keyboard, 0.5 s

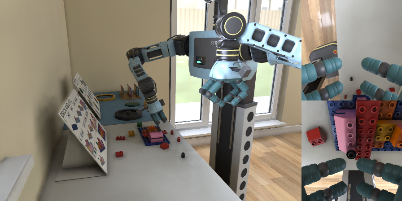R 48 423 1061, 33 94 5, -23 3 97, 12, tips 19 -14 109, 19 13 109, -19 14 109, -19 -14 109. L 208 194 616, 0 100 -1, -97 0 -25, 22, tips 19 19 109, 19 -19 109, -19 -19 109, -19 19 109. Base. Camera 511, 0 27 96, 100 1 0

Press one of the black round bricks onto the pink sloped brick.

R> d2 f6 s1 x5 thumb 0 2 0 index 0 -2 0 middle 0 -2 0 ring 0 2 0
